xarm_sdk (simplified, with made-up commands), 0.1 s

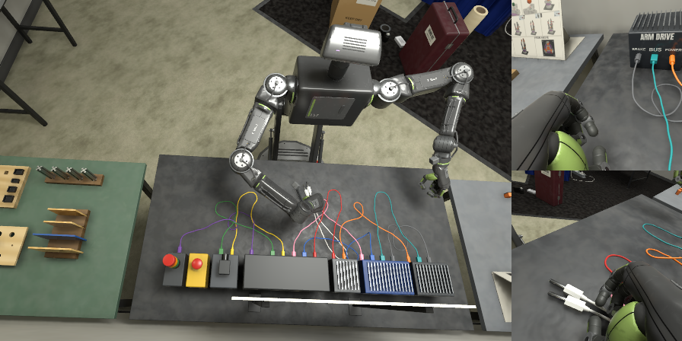R 383 -37 28, -35 -11 -93, -32 95 1, 5, tips 18 33 106, 18 62 108, 6 43 74, -10 41 66, -21 39 60. L 367 452 116, 24 -30 -92, -78 -63 0, 5, tips 18 -32 107, 18 -61 108, 7 -44 74, -10 -40 66, -22 -39 60. Base. Camera 790 -334 1258, -40 5 -92, -1 100 6
right.set_servo_cartesian([382.9, -36.8, 27.6, 179.3, -21.4, -161.1])
right.set_gripper_position(41)
right.move_thumb(17.7, 32.8, 106.5)
right.move_index(18.2, 61.8, 108.1)
right.move_middle(6.0, 43.1, 74.4)
right.move_ring(-9.6, 40.7, 66.1)
right.move_little(-21.0, 39.1, 59.8)
left.set_servo_cartesian([366.8, 452.0, 116.3, -180.0, -22.5, -51.2])
left.set_gripper_position(48)
left.move_thumb(18.0, -32.0, 106.8)
left.move_index(18.2, -61.0, 107.7)
left.move_middle(6.5, -43.8, 73.7)
left.move_ring(-10.0, -40.1, 65.7)
left.move_little(-21.5, -38.9, 59.6)
base.move(0.0, 0.0, 0.0)

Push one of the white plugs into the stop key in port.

right.set_servo_cartesian([382.6, -36.9, 26.7, 179.3, -21.4, -161.2])
right.set_gripper_position(40)
right.move_thumb(17.8, 32.7, 106.9)
right.move_index(17.9, 61.6, 108.2)
right.move_middle(6.0, 43.2, 74.6)
right.move_little(-21.6, 39.2, 59.9)
left.set_servo_cartesian([366.8, 452.0, 116.2, -179.9, -22.5, -51.2])
left.set_gripper_position(47)
left.move_thumb(17.9, -32.1, 106.8)
left.move_index(18.1, -60.8, 107.6)
left.move_middle(6.5, -44.3, 73.1)
left.move_ring(-10.0, -40.0, 65.7)
left.move_little(-21.0, -39.0, 59.0)
base.move(0.1, 0.1, 0.0)
